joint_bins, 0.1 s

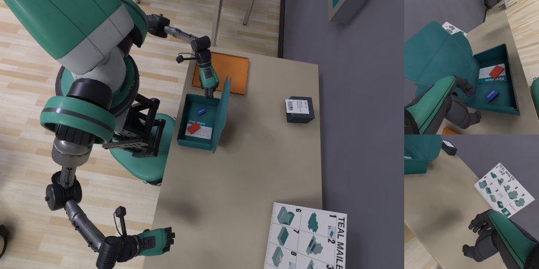R joints -20 38 57 120 73 -90 -29, 324 -492 931, 1 0 -100, 96 27 1, 38, tips 15 20 125, 21 73 125, 4 73 125, -12 74 122, -28 76 109. L joints 17 46 -15 132 63 -79 -13, 392 135 903, 2 -3 -100, -54 84 -3, 42, tips 15 -18 124, 23 -75 125, 7 -75 126, -10 -40 66, -21 -39 59. Torso joints 247. Base. Camera 419 -379 1756, -1 33 -94, 98 17 5

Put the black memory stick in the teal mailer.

128 128 127 128 128 128 128 102 128 128 128 128 128 128 128 128 128 128 128 128 128 128 128 122 134 140 118 145 126 104 110 128 128 128 128 128 128 128 128 128 128 128 128 128 128 128 129 128 128 128
